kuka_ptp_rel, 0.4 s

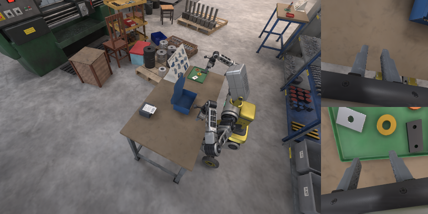R joints 144 84 -122 96 97 -98 6, 398 -474 116, 21 3 -98, 10 -100 -1, 52. L joints 141 71 -96 137 120 -101 68, 275 244 164, 24 0 -97, 0 -100 0, 24. Torso joints 231. Base. Camera 279 917 1081, 27 -54 -79, -88 -47 2

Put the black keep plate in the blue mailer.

R: PTP_REL {A1 -5.42, A2 1.24, A3 0.64, A4 -16.43, A5 -2.73, A6 2.85, A7 -18.53}
